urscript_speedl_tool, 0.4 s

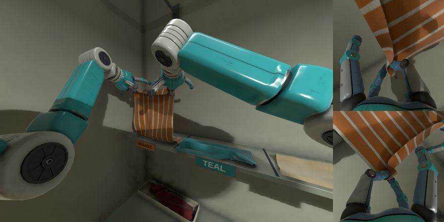R 23 -47 449, 5 29 95, 1 -96 29, 0, tips 0 -7 120, 75 0 122, 0 2 118, -75 0 121. L -149 -52 553, 33 29 90, 20 91 -37, 0, tips 0 5 120, 76 0 122, 0 -3 119, -83 0 119. Base. Head 8 6. Camera 1331, 0 11 99, 100 0 0

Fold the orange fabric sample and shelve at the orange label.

speedl(in_tool([0.007, -0.019, -0.006, 0.02, 0.02, -0.01]), a=5) # right
rq_move(255) # right
set_thumb([0.000, 0.000, 0.000]) # right
set_index([0.000, 0.000, 0.000]) # right
set_middle([0.000, 0.000, 0.000]) # right
set_ring([0.000, 0.000, 0.000]) # right
speedl(in_tool([-0.007, 0.016, -0.007, -0.02, -0.01, 0.01]), a=5) # left
rq_move(255) # left
set_thumb([0.000, 0.000, 0.000]) # left
set_index([0.000, 0.000, 0.000]) # left
set_middle([0.000, 0.000, 0.000]) # left
set_ring([0.000, 0.000, 0.000]) # left
set_base([0.000, 0.000, 0.000])
set_head([0.00, 0.00])
